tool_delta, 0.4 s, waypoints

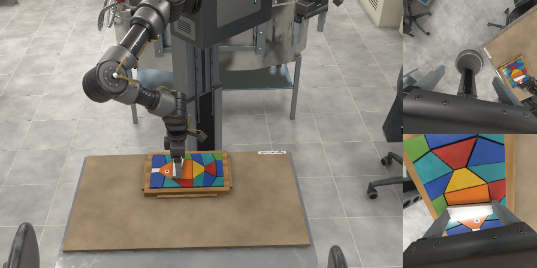R -102 1111 1273, 0 100 0, 2 0 -100, 97. L 337 735 1486, 0 100 0, -75 0 -66, 110. Base. Camera 1172, -1 61 79, 100 2 0

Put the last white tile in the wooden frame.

R500501510500500500490 B500500500
